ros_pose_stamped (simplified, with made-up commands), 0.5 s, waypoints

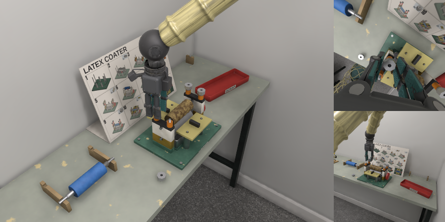R 746 -299 177, 0 -1 -100, -2 -100 1, 34. Base. Camera 432 396 792, 29 -72 -63, -93 -37 0
pose: {position: {x: 0.7458, y: -0.2987, z: 0.1770}, orientation: {x: 1.000, y: -0.011, z: -0.001, w: 0.003}}
gripper: {position: 0.0336}
base: {forward: 0.0000, left: 0.0000, turn_left: 0.000}

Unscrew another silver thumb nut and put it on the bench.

pose: {position: {x: 0.7466, y: -0.2983, z: 0.1781}, orientation: {x: 0.836, y: -0.548, z: 0.002, w: 0.003}}
